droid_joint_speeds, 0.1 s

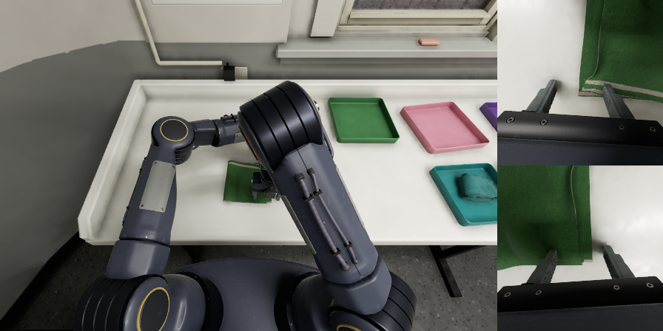R joints -49 63 -40 111 46 27 -16, 406 -61 18, 2 5 -100, -4 -100 -5, 69. L joints -5 87 50 61 -76 77 -121, 535 -84 19, -2 2 -100, 5 100 2, 70. Torso joints 597. Base. Head 0 56. Camera 45 0 749, 56 0 -83, 0 -100 0

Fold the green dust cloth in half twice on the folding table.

[0.00, 0.00, 0.00, 0.00, 0.00, 0.00, 0.00, 0.37, -0.07, 0.05, 0.02, -0.11, 0.04, -0.01, -0.03, 0.37, 0.000, 0.000, 0.000, 0.00, 0.00, 0.00]
